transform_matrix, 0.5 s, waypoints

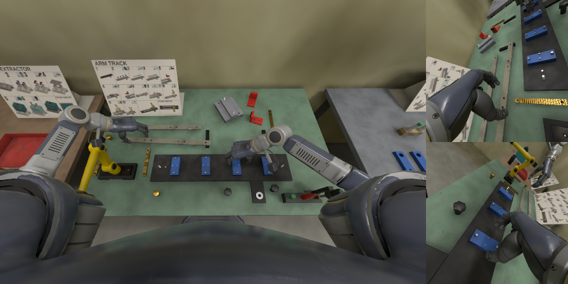R 344 -114 91, 0 -1 -100, 0 100 -1, 62, tips 15 8 125, 24 85 126, 7 85 126, -10 40 66, -21 39 60. L 444 351 133, 0 0 -100, -50 87 0, 62, tips 15 -8 124, 24 -85 125, 7 -85 125, -10 -40 66, -21 -39 59. Base. Head 0 62. Camera 97 1 745, 47 0 -88, 0 -100 0
right matrix: -1.000 -0.001 -0.005 0.344 -0.001 1.000 -0.011 -0.114 0.005 -0.011 -1.000 0.091; gripper: 0.062; thumb: 0.015 0.008 0.125; index: 0.024 0.085 0.126; middle: 0.007 0.085 0.126; ring: -0.010 0.040 0.066; little: -0.021 0.039 0.060
left matrix: -0.865 -0.501 -0.002 0.444 -0.501 0.865 -0.003 0.351 0.003 -0.002 -1.000 0.133; gripper: 0.062; thumb: 0.015 -0.008 0.124; index: 0.024 -0.085 0.125; middle: 0.007 -0.085 0.125; ring: -0.010 -0.040 0.066; little: -0.021 -0.039 0.059
base: 0.000 0.000 0.000
head: 0.000 1.083

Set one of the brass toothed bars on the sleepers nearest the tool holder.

right matrix: -1.000 -0.002 -0.002 0.340 -0.002 1.000 -0.012 -0.112 0.002 -0.012 -1.000 0.092; index: 0.024 0.086 0.126; middle: 0.007 0.086 0.126; little: -0.021 0.039 0.059
left matrix: -0.866 -0.501 0.001 0.440 -0.501 0.865 -0.004 0.352 0.001 -0.004 -1.000 0.134
base: 0.021 -0.009 0.000
head: 0.001 1.081
